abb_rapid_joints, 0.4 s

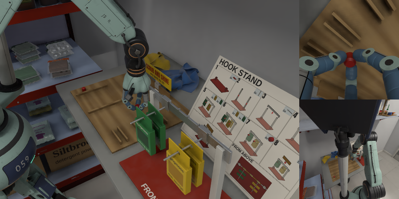R joints -29 29 108 6 37 -126, 382 261 102, -7 10 -99, -87 48 11, 13, tips 0 -13 147, 14 7 147, -11 11 147. Torso joints 280. Base. Camera 641 -471 672, -23 78 -58, 97 25 -4
MoveAbsJ [-29.4,29.1,108.1,5.7,36.9,-126.4], vmax, fine, tool0;
g_MoveTo 13.0;
Set_thumb [0.0,-12.9,146.6];
Set_index [13.8,7.0,147.1];
Set_middle [-10.8,10.7,147.1];
Set_torso [280.0];
Set_base [0.0,0.0,0.0];

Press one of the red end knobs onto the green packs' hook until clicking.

MoveAbsJ [-23.9,23.4,115.0,19.5,37.8,-127.4], vmax, fine, tool0;
g_MoveTo 0.1;
Set_thumb [0.0,-3.1,141.7];
Set_index [8.8,3.5,144.8];
Set_middle [0.3,-0.1,139.8];
Set_base [-0.1,0.0,0.0];
